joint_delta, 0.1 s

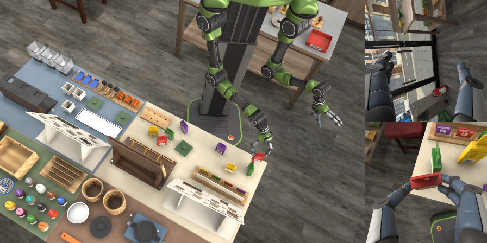R joints -41 14 79 4 -40 125, 580 139 914, 60 -10 -79, -16 -99 -1, 50, tips 0 -34 145, 12 35 147, -12 31 146. L joints 40 -6 127 0 -100 0, 443 524 1060, 67 56 -50, -38 -32 -87, 126, tips 0 75 145, 12 -74 147, -12 -74 147. Torso joints 726. Base. Camera 1331 -444 2602, -49 6 -87, -1 100 8

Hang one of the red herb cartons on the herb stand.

R539438641523408479485t500511498i500488498m500494499
